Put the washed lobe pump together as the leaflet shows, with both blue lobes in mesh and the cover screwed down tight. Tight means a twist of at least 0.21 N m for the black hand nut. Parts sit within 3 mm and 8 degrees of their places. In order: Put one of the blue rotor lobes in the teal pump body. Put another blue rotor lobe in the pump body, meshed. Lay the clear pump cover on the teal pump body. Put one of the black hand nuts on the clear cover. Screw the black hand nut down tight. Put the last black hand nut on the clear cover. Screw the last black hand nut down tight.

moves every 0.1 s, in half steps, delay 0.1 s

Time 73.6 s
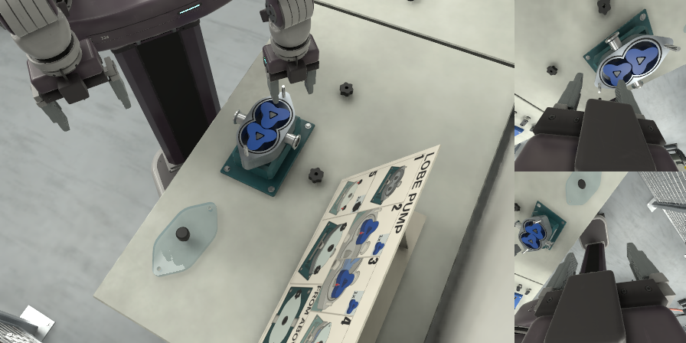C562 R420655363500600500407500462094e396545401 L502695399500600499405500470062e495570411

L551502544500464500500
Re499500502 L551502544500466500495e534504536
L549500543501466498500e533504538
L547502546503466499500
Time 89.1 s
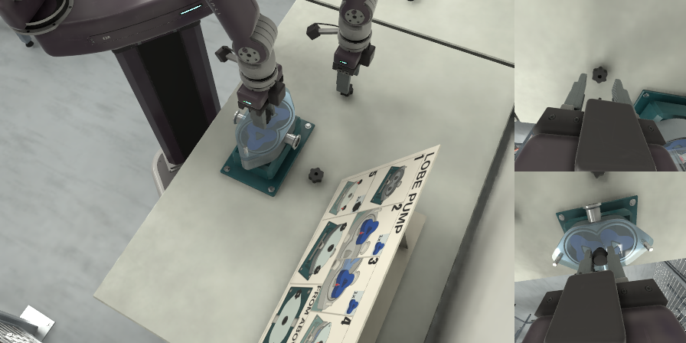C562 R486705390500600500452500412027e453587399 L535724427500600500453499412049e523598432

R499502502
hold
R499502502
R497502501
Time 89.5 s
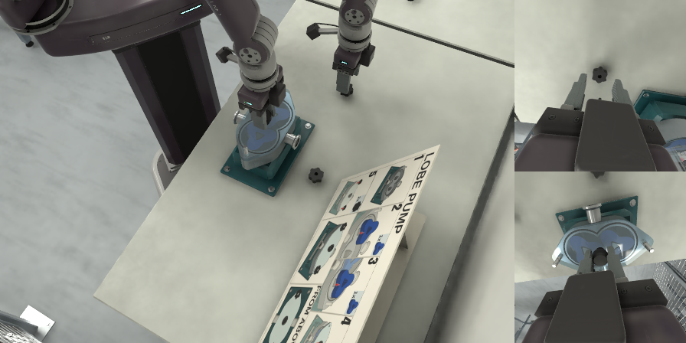C562 R487705390500600500452500412027e454587399 L535724427500600500453499412049e523598432

R497498501
hold
hold
hold
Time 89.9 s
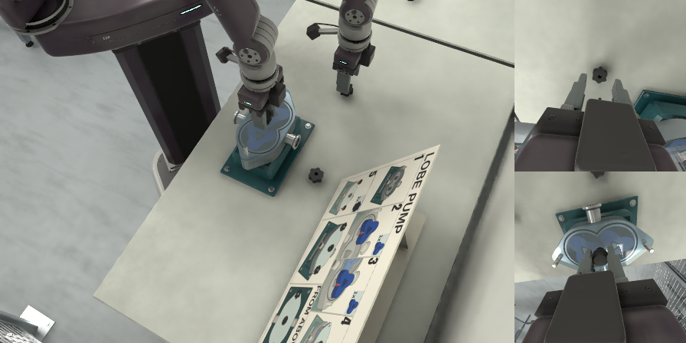C562 R487705390500600500452500412027e454587399 L535724427500600500453499412049e523598432

hold
hold
R497498501500500500519
hold
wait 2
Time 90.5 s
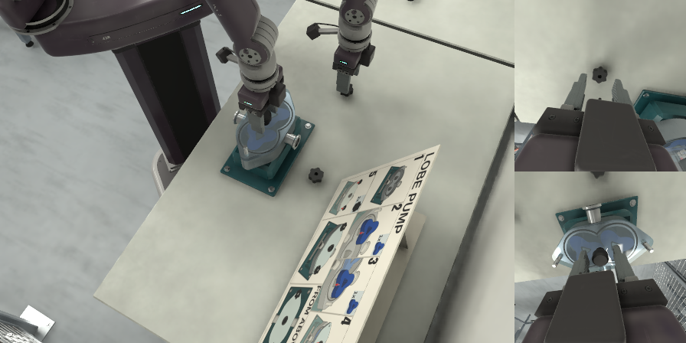C562 R487705390500600500452500412046e454587399 L535724427500600500453499412049e523598432

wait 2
R497492501
R497486501
R497474501
R497462501
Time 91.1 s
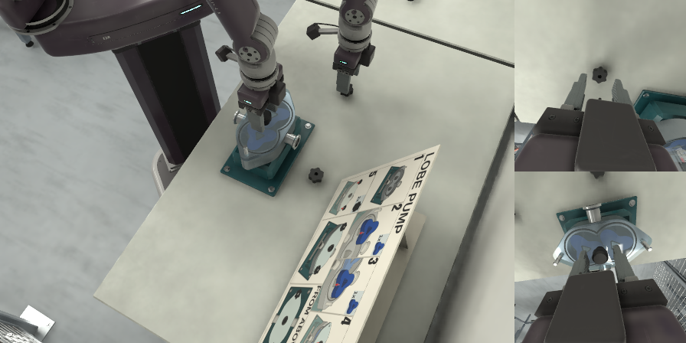C562 R487704390500600500452500412046e453586399 L535724427500600500453499412049e523598432

R502450497500502500500
R513446489500508500500
R532456473500516500500
R553474457500524500500
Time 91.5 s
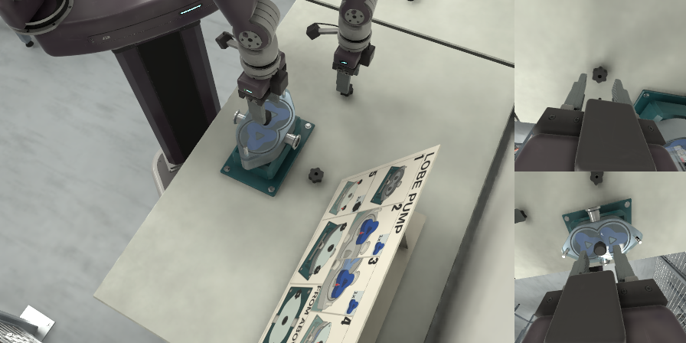C562 R489694388500600500449500414046e450580400 L535724427500600499453499412049e523598432

R564492447500530500500
R567502444500530500500
R566512446500530500500
R563520449499530497500
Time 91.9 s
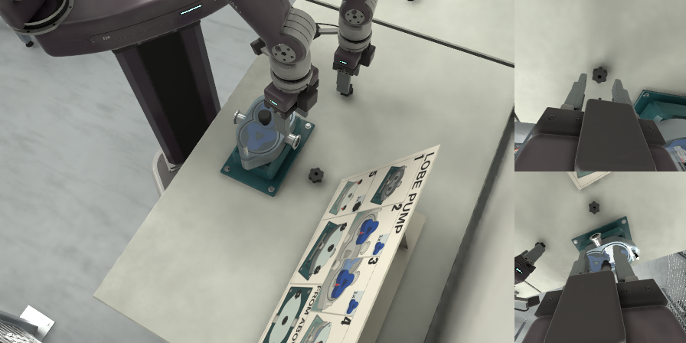C562 R503692377499600500432500427046e453587395 L535724427500600500453500412049e523598432

R548542461499522497500
R531566474498512499500
R514580488
R504586498
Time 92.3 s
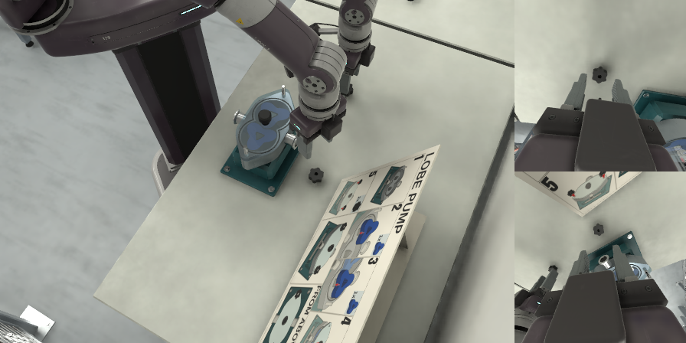C562 R512703370499600501423500437046e458604390 L535724427500600500453500412049e523598433

R499578502
R498570503499500497500
R499558502
R497546501499500497500
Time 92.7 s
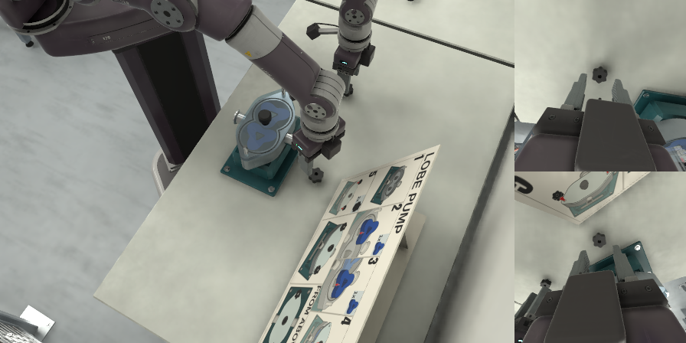C562 R513719370499600500422500437046e460619390 L535724427500600499453500412049e523598433

R496530502
R496518502
R499506502
hold
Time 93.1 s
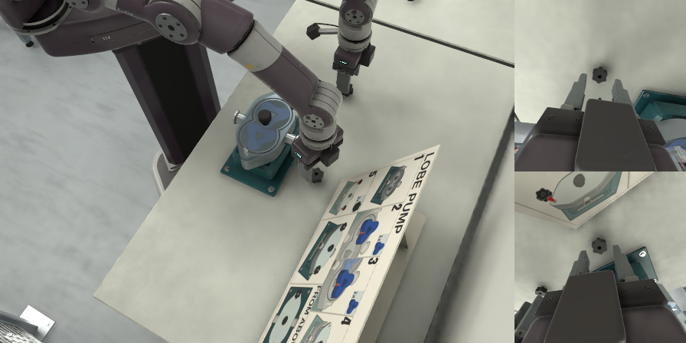C562 R513725370500600500422500437046e460626390 L535724427500600500453500412049e523598433

hold
hold
R496502502
R496506502
R497508501
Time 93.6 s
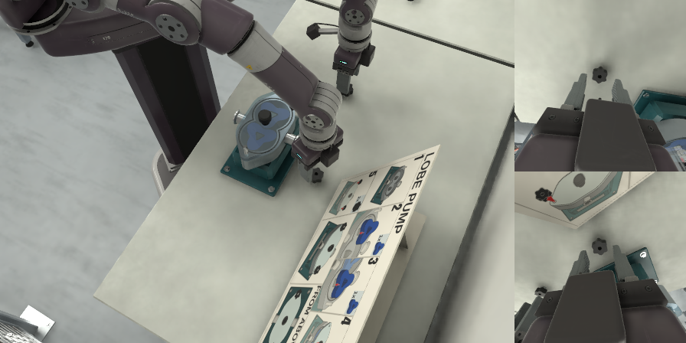C562 R513725370500600500422500437046e460626390 L535724427500600500453500412049e523598433

R499508502
R499508502
R496510502
R497510501
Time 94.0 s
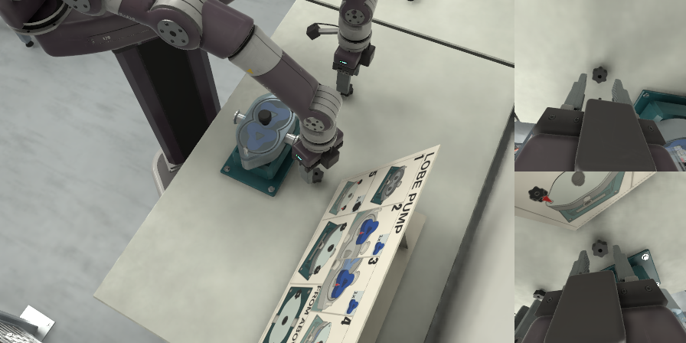C562 R513728370500600500422500437046e460629390 L535724427500600500453500412049e523598433

R497510501
R497510501
R496510502
R499508502
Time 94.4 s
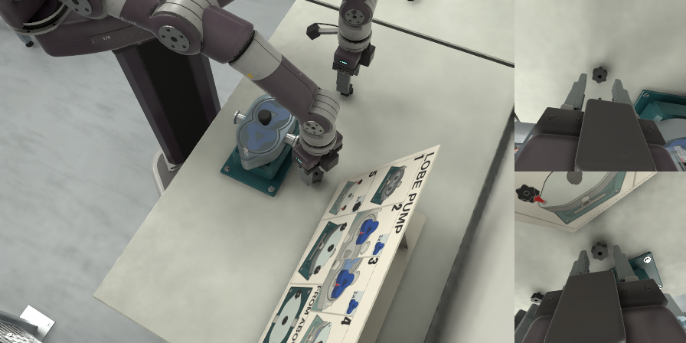C562 R513730370500600500422500437046e460632390 L535724427500600500453500412049e523598433

R499510502
R497510501
R497510501
R497506501
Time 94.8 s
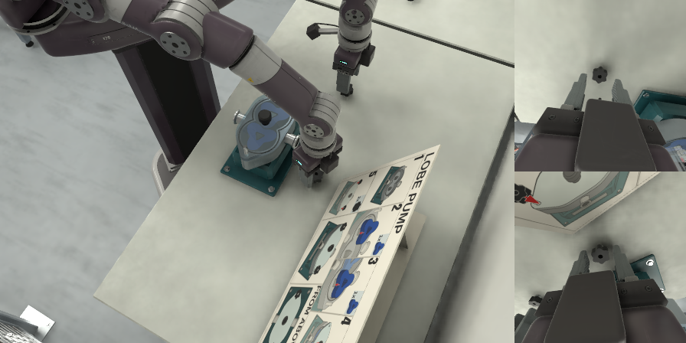C562 R513733370500600500422500437046e459636390 L535724427500600500453499412049e523598433

hold
hold
R496498502500500500460
R496498502500500500460
R497498501500500500462
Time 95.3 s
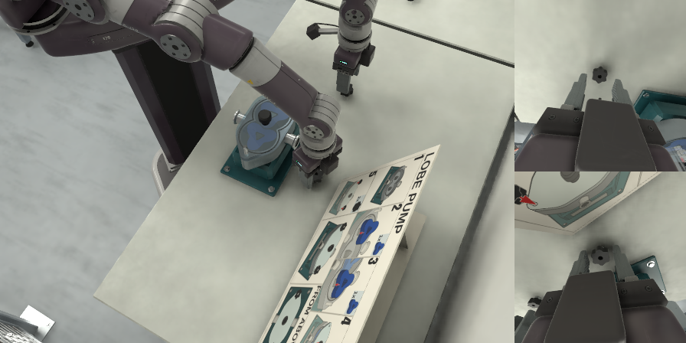C562 R513733370500600500422500437038e459637390 L535724427500600500453500412049e523598433

R497498501
hold
hold
R496496502
R496494502
